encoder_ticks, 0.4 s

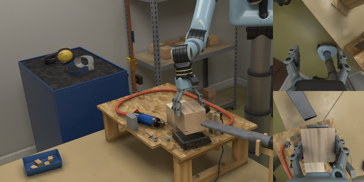R joints 41 9 62 16 -91 145, 629 -290 126, 22 14 -97, 53 -85 0, 88. L joints 49 0 54 0 -102 0, 614 241 146, 0 0 -100, 0 -100 0, 104. Torso joints 680. Camera 1977 -127 808, -89 -24 -39, -23 97 -8
2513,2149,2753,2227,1013,3694,88,2601,2048,2658,2047,885,2048,104,680

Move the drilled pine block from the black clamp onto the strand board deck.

2516,2150,2761,2228,1001,3696,65,2600,2048,2660,2048,885,2048,104,681
